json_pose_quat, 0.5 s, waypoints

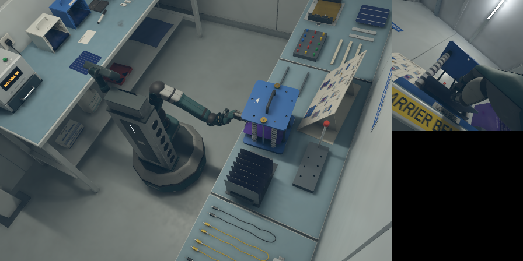R 83 -639 49, 5 -99 -13, -5 -13 99, 0, tips 14 42 124, 23 51 125, 5 52 124. Base. Camera -812 -1009 1564, 41 34 -85, 42 -89 -16
{"arm": {"position": [0.083, -0.639, 0.049], "rotation": [0.660, 0.751, -0.003, 0.033], "gripper": 0.000, "thumb": [0.014, 0.042, 0.124], "index": [0.023, 0.051, 0.125], "middle": [0.005, 0.052, 0.124]}, "base": [0.000, 0.000, 0.000]}

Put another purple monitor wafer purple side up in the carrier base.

{"arm": {"position": [0.080, -0.651, 0.050], "rotation": [0.656, 0.754, -0.003, 0.033], "thumb": [0.015, 0.062, 0.115], "index": [0.020, 0.040, 0.121], "middle": [0.005, 0.043, 0.120]}}
